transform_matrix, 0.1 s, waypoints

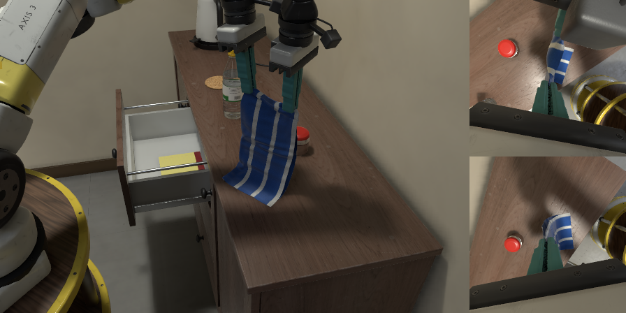R 621 -401 456, 7 2 -100, -100 7 -7, 4. L 630 -295 466, 2 -14 -99, -100 5 -3, 4. Camera -87 -698 884, 68 42 -60, 52 -85 0
right matrix: -0.073 -0.995 0.067 0.621 -0.997 0.074 0.021 -0.401 -0.026 -0.065 -0.998 0.456; gripper: 0.004
left matrix: -0.056 -0.998 0.024 0.630 -0.989 0.052 -0.136 -0.295 0.134 -0.032 -0.990 0.466; gripper: 0.004

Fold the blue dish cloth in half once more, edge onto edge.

right matrix: -0.073 -0.996 0.056 0.622 -0.997 0.074 0.021 -0.401 -0.025 -0.054 -0.998 0.454; gripper: 0.006
left matrix: -0.054 -0.998 0.017 0.630 -0.990 0.051 -0.132 -0.295 0.131 -0.024 -0.991 0.466; gripper: 0.006
